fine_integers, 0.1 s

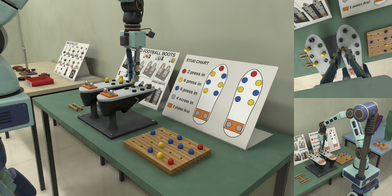R 532 58 184, 0 1 -100, 4 -100 -1, 16. Base. Camera -37 -772 404, 58 76 -30, 79 -61 0
53162,5775,18367,-31352,-664,75,1605,0,0,0

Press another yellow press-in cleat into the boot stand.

53156,5859,17229,-31354,-648,82,0,6,-9,0
